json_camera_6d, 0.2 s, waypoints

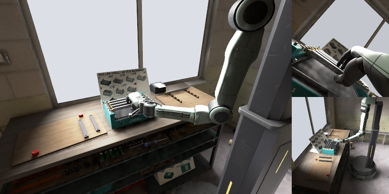R -105 53 1058, -29 39 87, -34 -89 29, 31, tips 20 30 149, 31 80 150, 8 81 150, -14 49 75. Base. Camera 633, -1 -90 -44
{"arm": {"position": [-0.105, 0.053, 1.058], "rotation": [-0.892, 0.217, -0.397, -0.344, -0.894, 0.286], "gripper": 0.031, "thumb": [0.020, 0.030, 0.149], "index": [0.031, 0.080, 0.150], "middle": [0.008, 0.081, 0.150], "ring": [-0.014, 0.049, 0.075]}, "base": [0.000, 0.000, 0.000]}

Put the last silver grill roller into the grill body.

{"arm": {"position": [-0.105, 0.053, 1.058], "rotation": [-0.892, 0.217, -0.397, -0.344, -0.894, 0.286], "gripper": 0.032, "thumb": [0.020, 0.031, 0.149], "index": [0.031, 0.079, 0.150], "middle": [0.008, 0.081, 0.150], "ring": [-0.014, 0.049, 0.079]}, "base": [0.000, 0.000, 0.001]}
